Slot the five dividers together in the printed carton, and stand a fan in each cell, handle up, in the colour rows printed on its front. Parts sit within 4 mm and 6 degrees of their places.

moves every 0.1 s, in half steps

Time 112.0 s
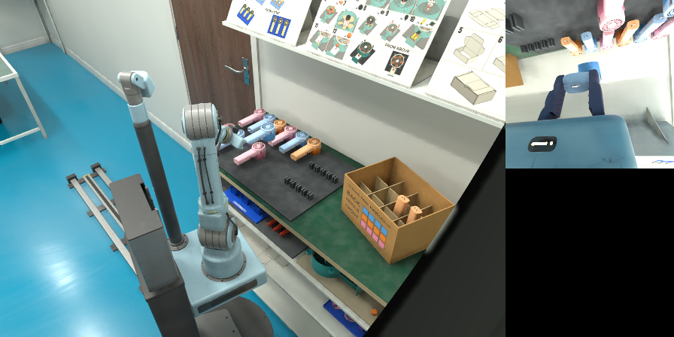C539 R475724576559566547437500578035e452642487

R500462500e500462500
R500468500e500462504
R500478500e502466510
hold
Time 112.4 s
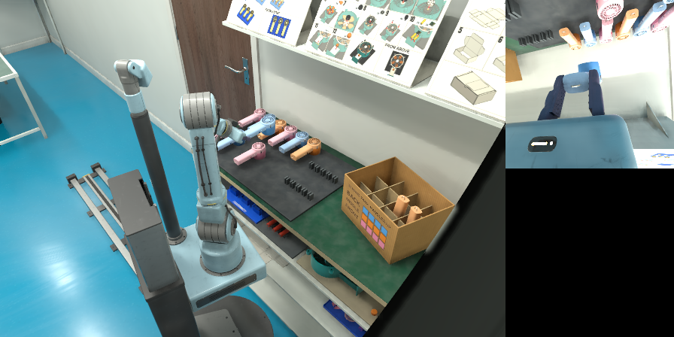C539 R475717576559566547437500578035e452634488

hold
hold
hold
hold
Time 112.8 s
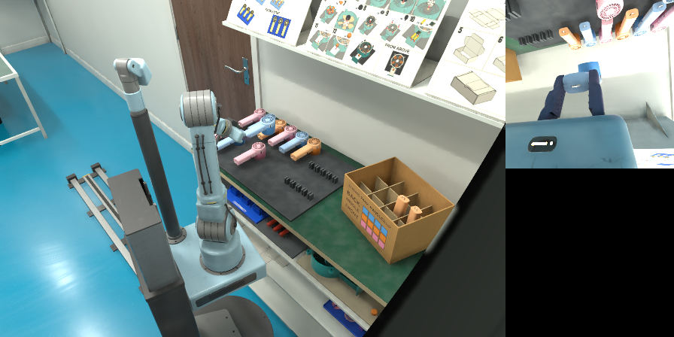C539 R475718576559566547437500578035e452634488

R516490474500518504500
R531482446501536512500
R542478427502548514500
R547478420502556516500
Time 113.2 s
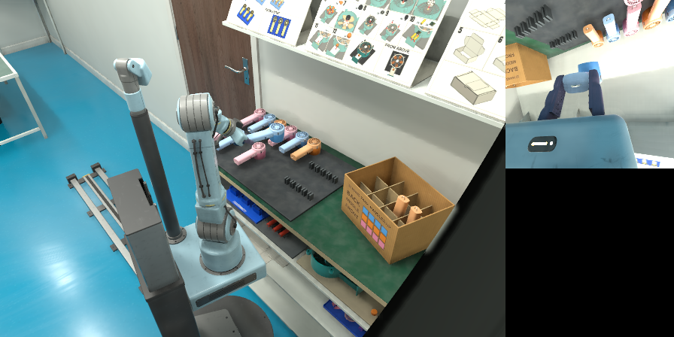C539 R482714564564570530462495592035e451633482

R548474412501562518500
R546472409501562518500
R547470410501562518500
R549472410501562518500
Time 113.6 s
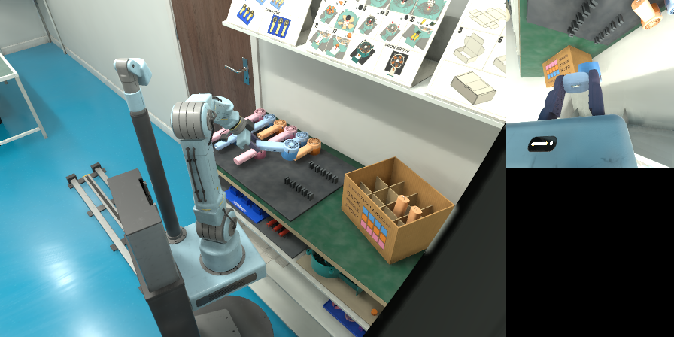C539 R492708544561579501509492599035e449633472

R548472412501562518500
R548472414503560517500
R548472418505560518500
R548472423507562519500
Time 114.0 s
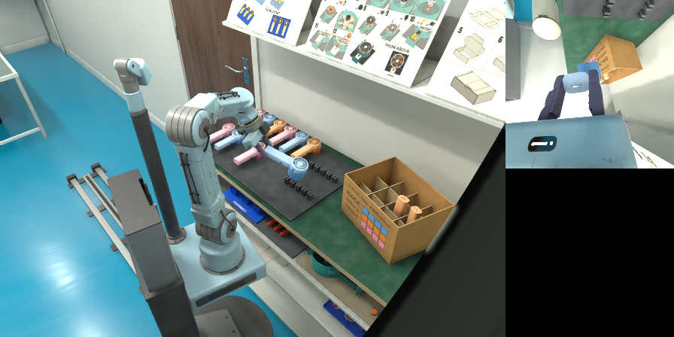C539 R502702526544587480553493585035e447633466

R549472430510562518500
R551470435512560517500
R553470445515558516500
R558472454517558516500
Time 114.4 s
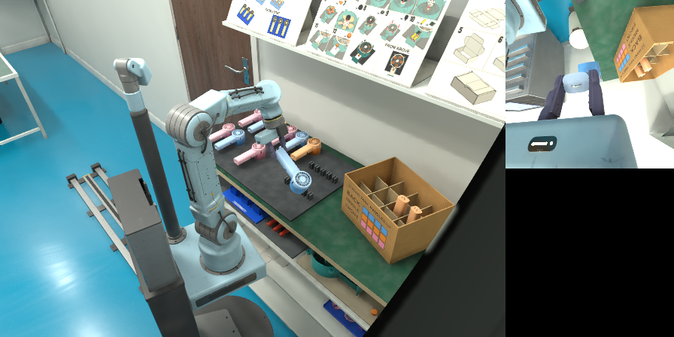C539 R514696513521594474586495551035e448633467

R565472463522558514500
R570470472525556509500
R580474474528554506500
R589478477529554504500
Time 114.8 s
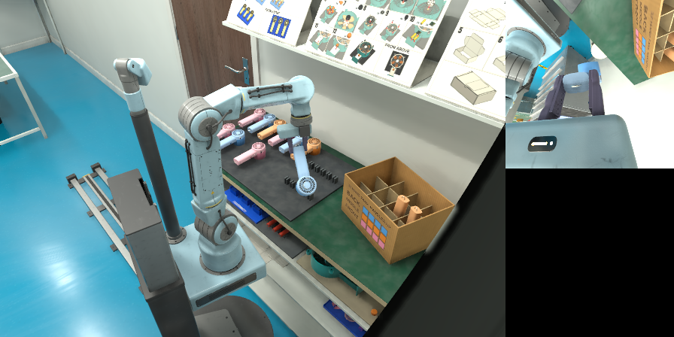C539 R528690507506599486599496515035e455633473

R601480475530552501500
R609480477532552497500
R618482477532552492500
R627486476529548489500
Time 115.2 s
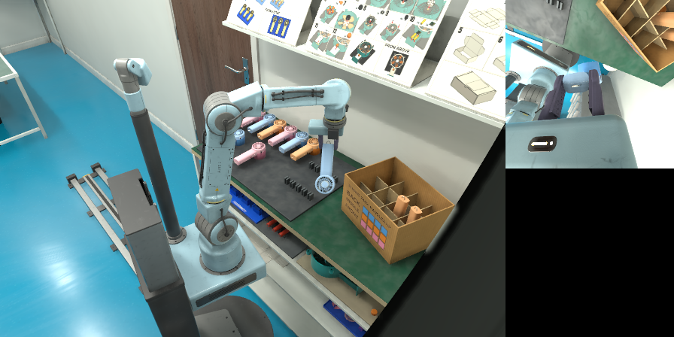C539 R555685501507599511595497468035e469635481

R628490474527546488500e583522535
R625494471526542486500
R621496465523540482500
R619498455522538481500
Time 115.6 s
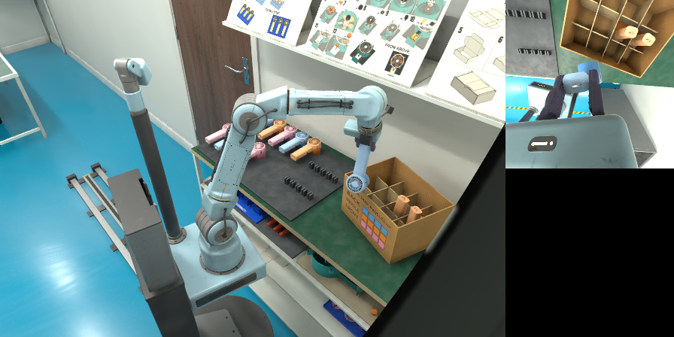C539 R579684495521595524582497442035e487640487

R620500453520538480500
R620500453520538480500
R621500451518536480500
R618500448516534479500
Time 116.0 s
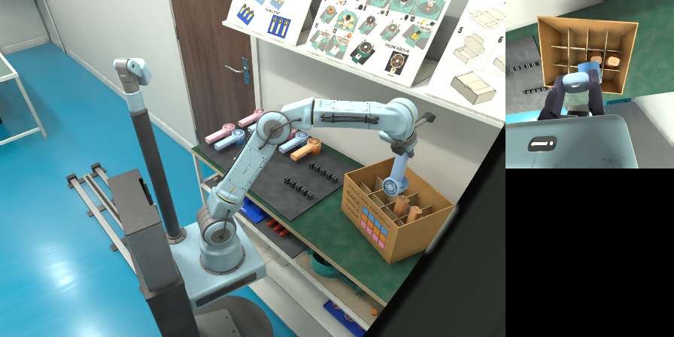C539 R609684483543585528559497419035e505649486

R613500448515532481500
R605500451515530481500
R588500461512524483500
R563502473508516488500
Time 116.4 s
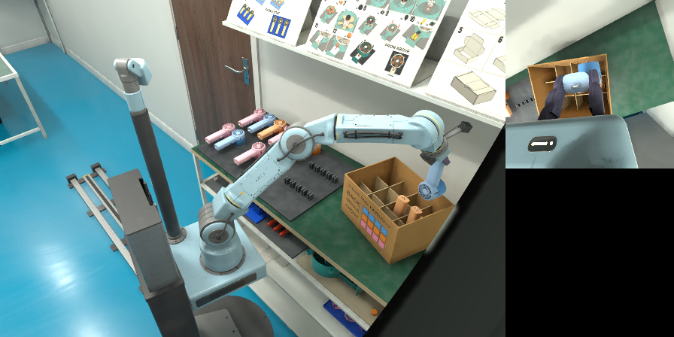C539 R630684473559577526541500409035e522661480

R534500487503510493500
hold
hold
hold
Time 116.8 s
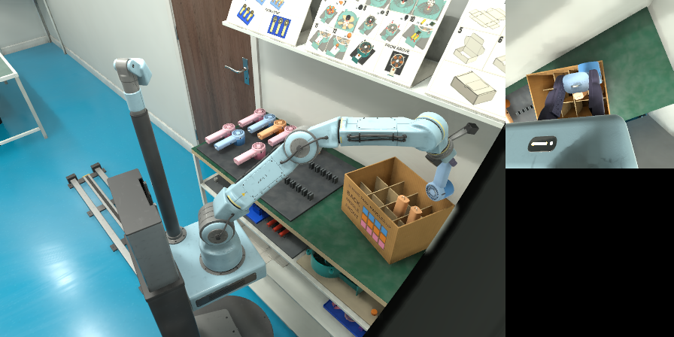C539 R633684472561575525538500408035e525664479

hold
hold
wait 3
R501526498
R502554496501500503500
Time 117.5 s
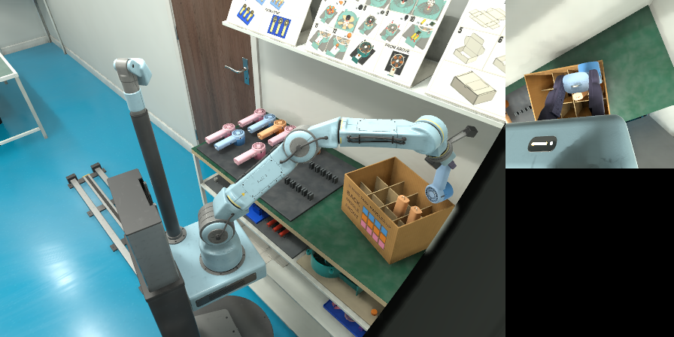C539 R633686472561575525538500408035e524663480

R503566497
R503566497499500502500
R503564499
R504566502499500502500
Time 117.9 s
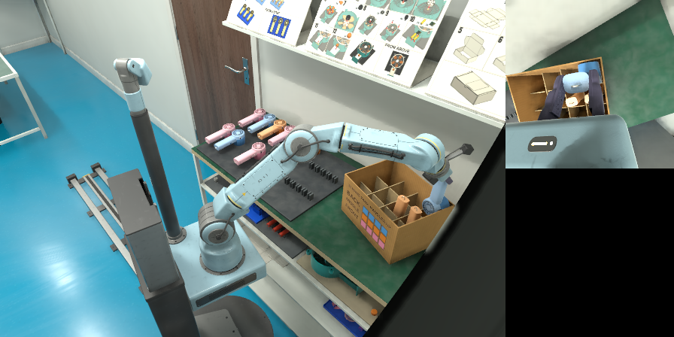C539 R634702471560576525538500408035e525664481

R504568502498500504500
R504566502498500505500
R504566502498502505500
R505566502498502505500
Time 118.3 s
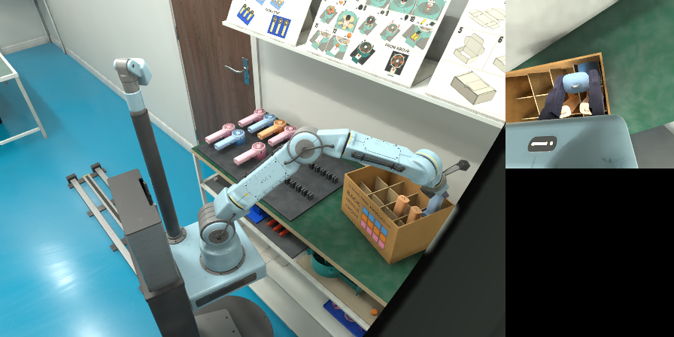C539 R635717472557579523537500407035e527667483

R504560502497506503500
R500554500497508501500
R497546503498510499500
R497540503498508499500
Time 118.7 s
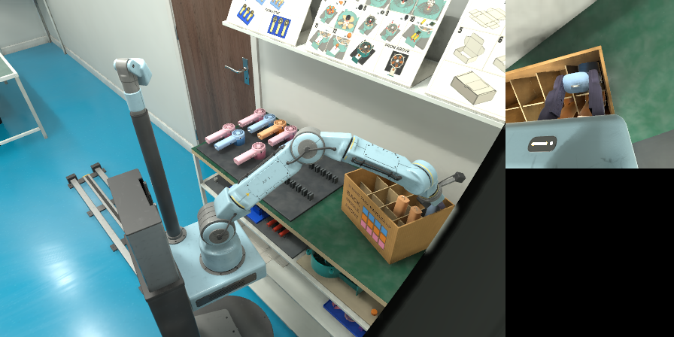C539 R635729472558579518532498405035e529669486

R499524502498504499500
hold
hold
hold
R498504499502500501500
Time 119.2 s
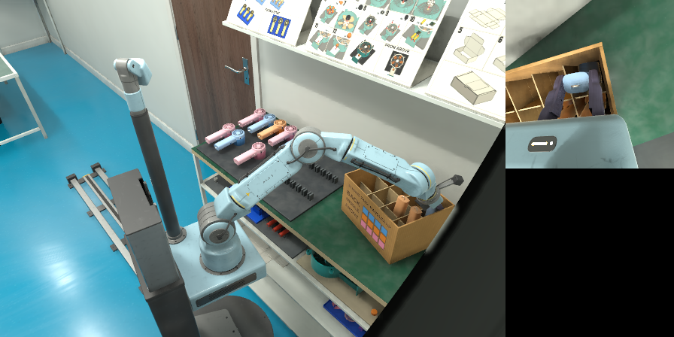C539 R635731472559579517531498405035e529670487

R496510498504500502500
hold
R498502499500502500500
R497500501498510499500
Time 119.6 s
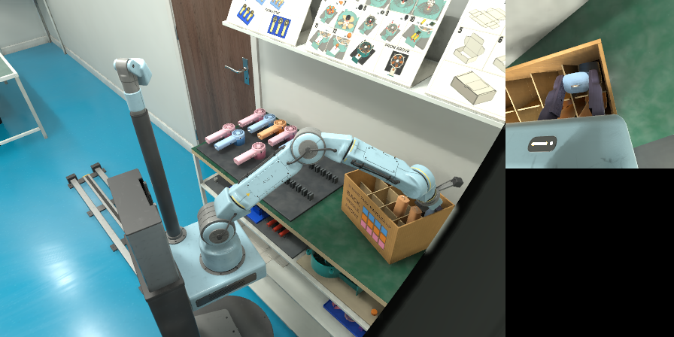C539 R634732472558579518530499405035e529670486

R497500501498516499500
R497500501498512499500
hold
R500500500
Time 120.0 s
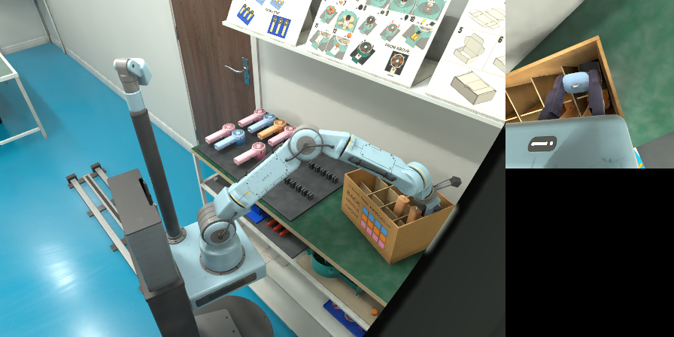C539 R634732472560579512522498403035e528669490

hold
hold
hold
hold
R500500500500500500515
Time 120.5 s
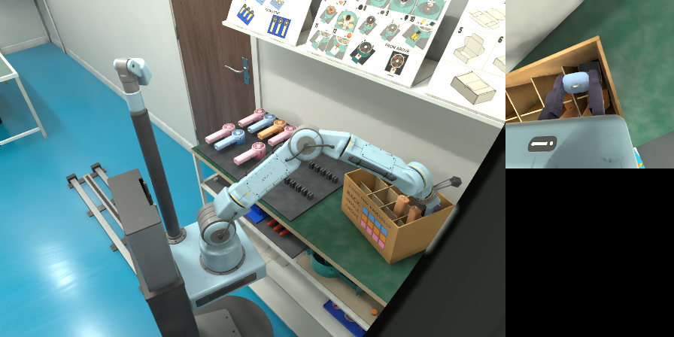C539 R634732472560579512522498403035e528669490

R500500500500500500506
hold
hold
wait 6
R493486497
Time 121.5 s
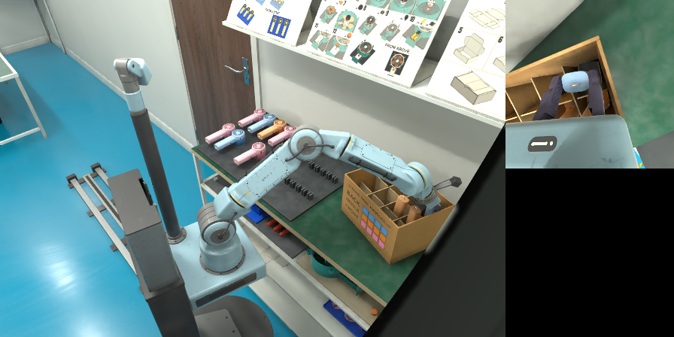C539 R634732472560579512522498403041e528669490

R485468495
R474444504499494502500
R464434517497488503500
R435446541494472508500
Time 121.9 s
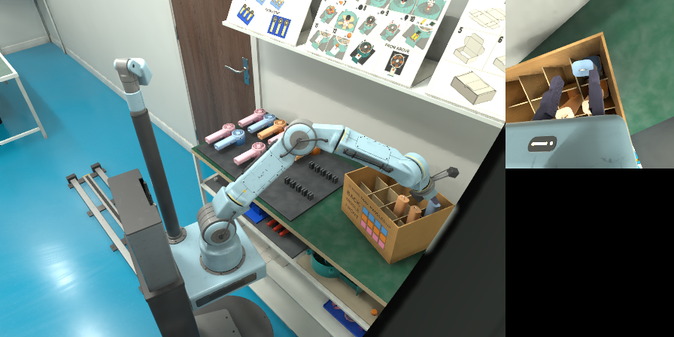C539 R628721473559580514527497404041e522663490

R409472566490456513500
R399484577490448513500
R395486582489446515500
R395490578487446514500
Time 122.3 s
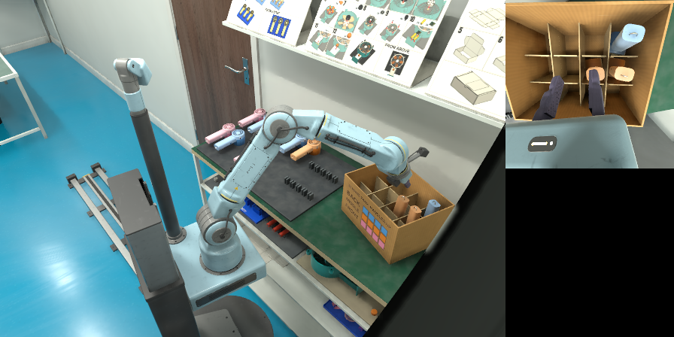C539 R607716489544586526560494420041e507651491

R393492577487446514500
R392492579487446514500
R392494579486446511500
R392498579484446510500
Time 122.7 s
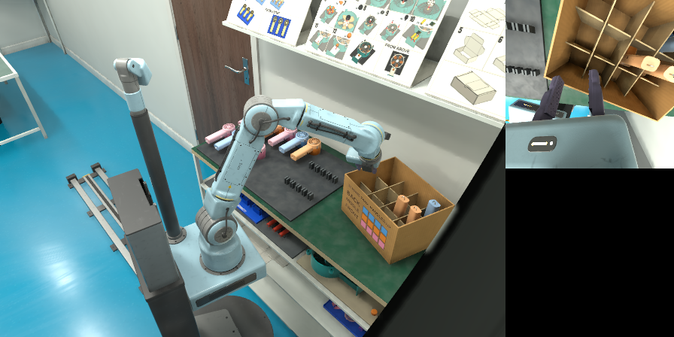C539 R584714506524592531587493451041e493643491

R391498576484446510500
R391500576483446508500
R390502578482446505500
R392504574481446503500
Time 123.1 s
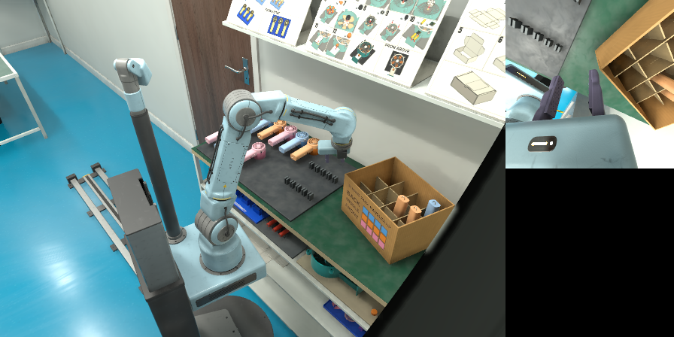C539 R559714522508596525599494491041e480639491

R395506571481446503500
R395510573482446501500
R396514576483448499500
R398516575485448495500
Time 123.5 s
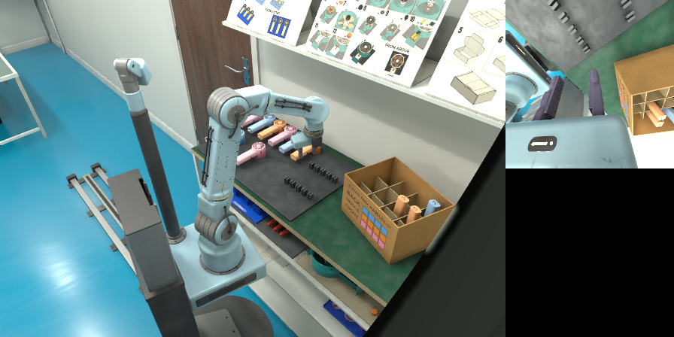C539 R537716538500599513595495532041e471637492

R398516575484446493500
R401518574484448493500
R400520576486448492500
R403522575488448488500
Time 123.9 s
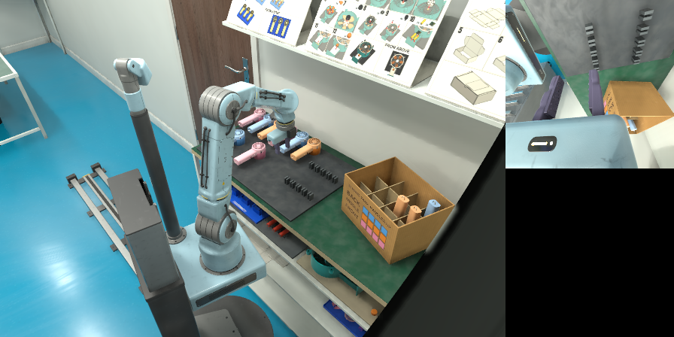C539 R514720555504600502573496568041e466636495

R403522573490448489500
R402526572491448487500
R403528575491448485500
R401528578494448484500
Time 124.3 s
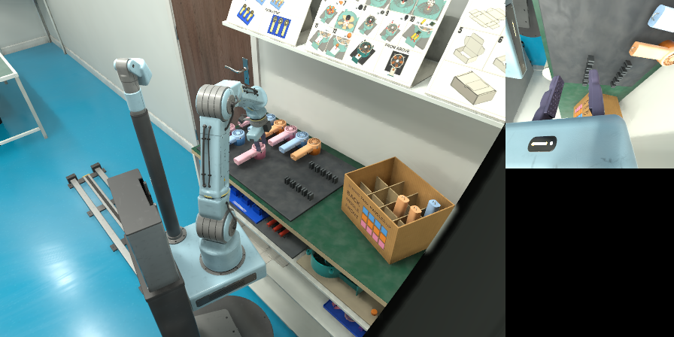C539 R493726571515599498540496591041e462638504

R405530580496450485500
R405534578498450484500
R405538580498448484500
R405536578500450485500
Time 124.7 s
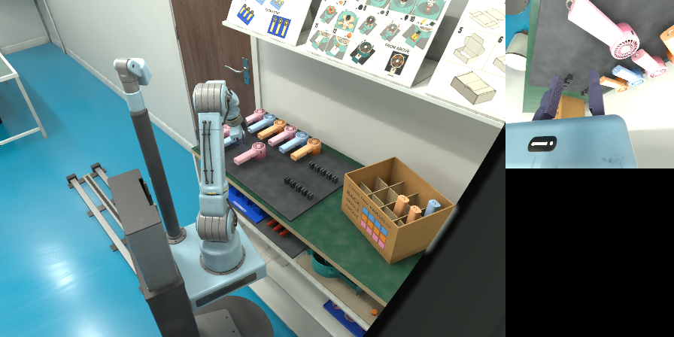C539 R471733589527596504501496600041e456643517

R406534576500450485500
R404536575503450484500
R403538575503450484500
R407538570503452484500
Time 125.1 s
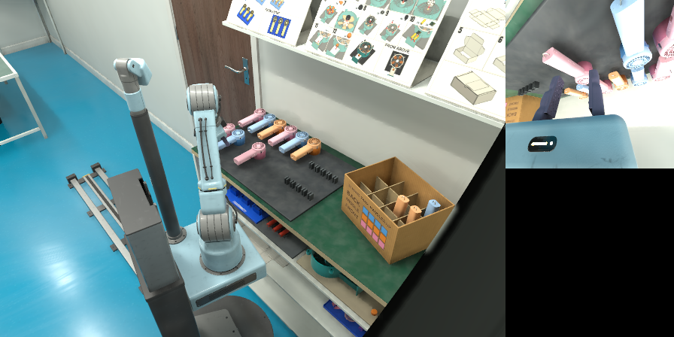C539 R450741606535592516463497593041e447650530

R418536566505454485500
R435528552505464489500
R452518538503474493500
R478508519502486496500
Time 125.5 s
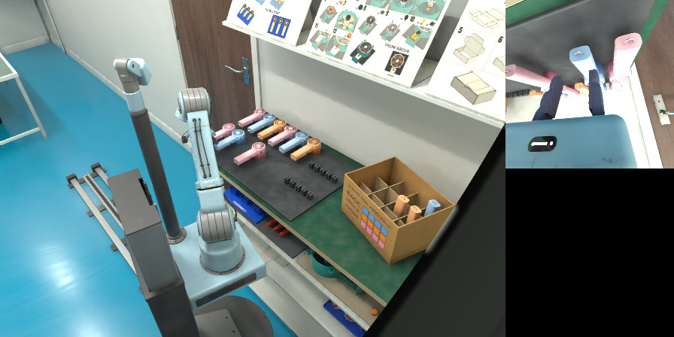C539 R435748618537589528439500579041e439657539

R495504506501496498500
hold
hold
hold
hold
